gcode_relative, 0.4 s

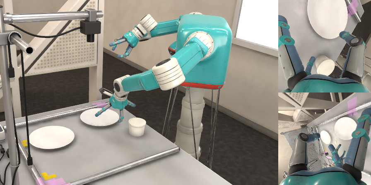R 421 102 342, 67 23 -71, -71 49 -51, 36, tips 0 -25 123, 96 0 109, 0 25 123, -96 0 109. L 373 303 109, 24 -46 -85, 56 -66 51, 93, tips 0 56 123, 96 0 108, 0 -51 123, -96 0 109. Camera 97 1638 792, 12 -91 -39, -99 -16 7

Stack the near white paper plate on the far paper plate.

T1 G91 G1 X0.0 Y0.0 Z0.0 A0.0 B0.0 C0.0 S36.0
T2 G91 G1 X47.8 Y5.4 Z-21.5 A-11.0 B-11.0 C-9.7 S65.5
T2 M100 (thumb) 0.0 -9.9 -0.2
T2 M100 (middle) 0.0 9.8 -0.1
